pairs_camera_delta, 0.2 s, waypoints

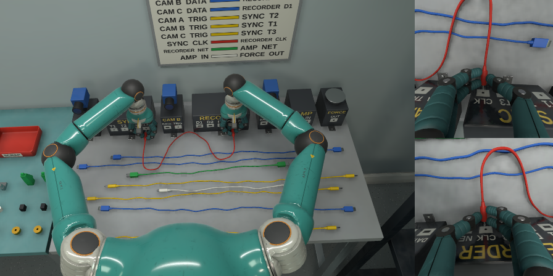R 94 -30 1349, 3 58 81, -100 5 1, 6, tips 0 -12 145, 12 11 146, -12 11 146. L -227 -13 1348, 3 58 81, -100 5 0, 6, tips 0 12 145, 12 -11 146, -12 -11 146. Base. Camera 1913, -3 -58 -81

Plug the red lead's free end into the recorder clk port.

R: position x=+0 y=+0 z=+0 rotation rx=+0.1 ry=+0.0 rz=+0.0 grip=-6 thumb thumb_x=+0 thumb_y=+9 thumb_z=-3 index index_x=+0 index_y=-8 index_z=-3 middle middle_x=+0 middle_y=-8 middle_z=-3 | L: position x=+0 y=+0 z=+0 rotation rx=+0.1 ry=+0.0 rz=-0.1 grip=-6 thumb thumb_x=+0 thumb_y=-9 thumb_z=-3 index index_x=+0 index_y=+8 index_z=-3 middle middle_x=+0 middle_y=+8 middle_z=-3 | base forward=+0 left=+0 turn_left=+0.0
